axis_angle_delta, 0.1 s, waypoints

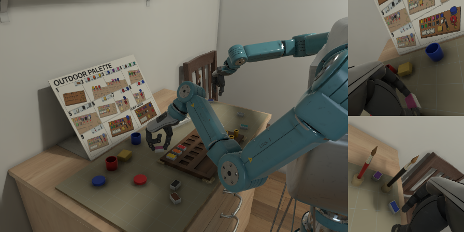R 553 -357 88, 0 0 -100, 82 -57 0, 16, tips 15 25 124, 15 69 126, 6 44 74. L 540 140 55, 1 -3 -100, -76 -65 1, 14, tips 15 -26 124, 16 -65 125, 6 -44 69. Base. Camera 88 742 554, 49 -75 -45, -84 -55 0

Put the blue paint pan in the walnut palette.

right position: 1.7 -1.0 -1.1; rotation: -0.05 0.01 -1.00 9.5; gripper: 1.6; thumb: 0.0 0.0 0.0; index: 0.1 -0.1 -0.1; middle: 0.0 0.1 0.0
left position: -1.0 -2.1 0.5; rotation: -0.10 0.02 -0.99 9.6; gripper: 0.1; thumb: 0.1 -1.7 -0.5; index: 0.2 1.7 -0.6; middle: 0.0 0.0 -0.3
base: 0.0 0.0 0.0
